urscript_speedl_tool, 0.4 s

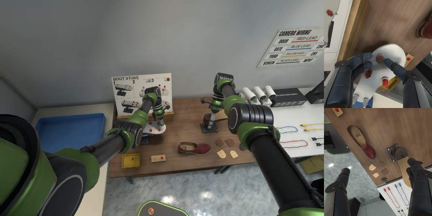R 291 752 503, 0 100 0, 28 0 96, 126, tips 0 -75 146, 12 74 147, -12 74 147. L -25 873 545, -3 100 6, 48 7 -87, 25, tips 0 22 145, 12 -21 146, -12 -20 147. Base. Camera 1841, 0 80 60, 100 0 0

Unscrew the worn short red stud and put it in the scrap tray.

speedl(in_tool([0.000, 0.001, 0.000, 0.00, 0.00, 0.00]), a=5) # right
rq_move(0) # right
set_thumb([0.000, 0.000, 0.000]) # right
set_index([0.000, 0.000, 0.000]) # right
set_middle([0.000, 0.000, 0.000]) # right
speedl(in_tool([0.004, 0.000, 0.001, -0.01, 0.12, 2.11]), a=5) # left
rq_move(204) # left
set_thumb([0.000, 0.000, 0.000]) # left
set_index([0.000, 0.000, 0.000]) # left
set_middle([0.000, 0.000, 0.000]) # left
set_base([0.000, 0.000, 0.000])
